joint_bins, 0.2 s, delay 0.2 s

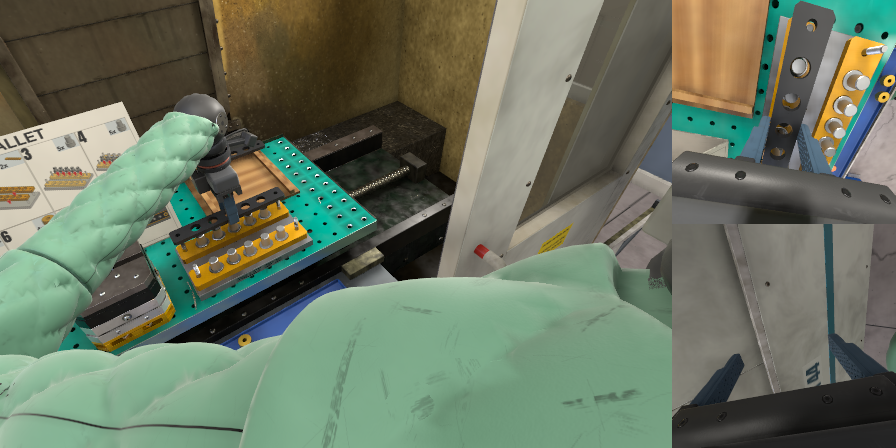R joints -28 53 -54 113 -69 -51 16, 240 -275 724, 81 8 -58, -57 -10 -81, 110. L joints 52 47 -62 97 65 -91 -41, 779 289 1029, 0 0 -100, -100 -8 0, 36. Torso joints 930. Base. Camera 135 370 1568, 64 -32 -70, -49 -87 -4

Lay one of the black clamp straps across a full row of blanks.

128 128 128 128 128 128 128 255 127 128 128 128 127 129 128 0 128 128 128 128
